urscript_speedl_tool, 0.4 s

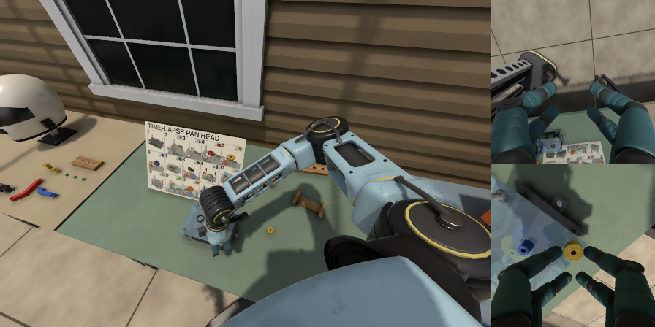R -88 588 192, -10 99 -5, 39 0 -92, 26, tips 19 -21 130, 19 21 130, -19 11 127, -19 -10 127. L -500 304 -155, 0 100 0, -91 0 42, 40, tips 19 28 131, 19 -28 131, -19 -28 131, -19 27 131. Base. Head -30 48. Camera 675, 0 74 67, 100 0 0

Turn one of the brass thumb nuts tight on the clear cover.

speedl(in_tool([0.016, 0.032, -0.001, -0.26, 0.00, -2.14]), a=5) # right
rq_move(192) # right
set_thumb([0.000, 0.000, 0.000]) # right
set_index([0.000, 0.003, 0.000]) # right
set_middle([0.000, 0.011, 0.003]) # right
set_ring([0.000, -0.011, 0.003]) # right
speedl(in_tool([0.000, 0.000, 0.000, 0.00, 0.00, 0.00]), a=5) # left
rq_move(163) # left
set_thumb([0.000, 0.000, 0.000]) # left
set_index([0.000, 0.000, 0.000]) # left
set_middle([0.000, 0.000, 0.000]) # left
set_ring([0.000, 0.000, 0.000]) # left
set_base([0.000, 0.000, 0.000])
set_head([0.00, 0.00])
